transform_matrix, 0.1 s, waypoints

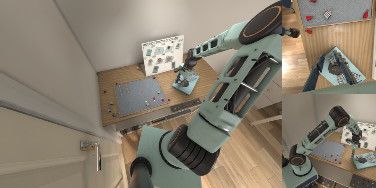R 533 -57 92, -1 0 -100, 79 62 -1, 40. Base. Camera -13 149 731, 50 11 -86, 22 -98 0
matrix: -0.618 0.786 -0.009 0.533 0.786 0.619 -0.001 -0.057 0.005 -0.008 -1.000 0.092; gripper: 0.040
base: 0.000 0.000 0.000

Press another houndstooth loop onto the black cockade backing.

matrix: -0.338 0.941 -0.010 0.477 0.941 0.338 0.002 0.017 0.005 -0.009 -1.000 0.093
base: 0.000 -0.001 0.000
